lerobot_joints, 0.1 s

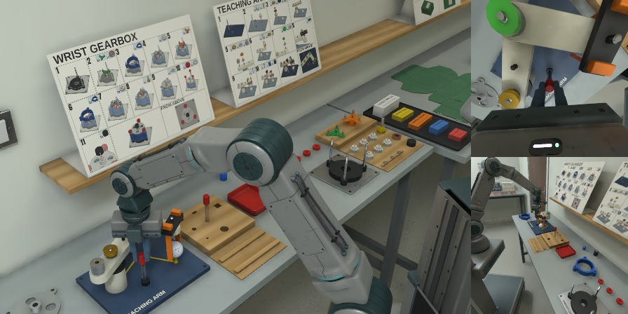R joints 35 29 -8 96 5 57 59, 456 -342 110, 0 1 -100, -97 25 0, 16. Torso joints 430. Base. Camera 473 632 989, -21 -82 -54, -97 25 0
{"j1.pos": 34.9, "j2.pos": 28.6, "j3.pos": -8.4, "j4.pos": 95.5, "j5.pos": 5.4, "j6.pos": 56.8, "j7.pos": 59.4, "grip.pos": 15, "t1.pos": 430.4, "forward.pos": 0.0, "left.pos": 0.0, "turn_left.pos": 0.0}

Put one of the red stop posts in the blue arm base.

{"j1.pos": 34.9, "j2.pos": 28.5, "j3.pos": -8.4, "j4.pos": 95.6, "j5.pos": 5.4, "j6.pos": 56.8, "j7.pos": 59.4, "grip.pos": 35, "t1.pos": 430.3, "forward.pos": 0.0, "left.pos": 0.0, "turn_left.pos": 0.0}
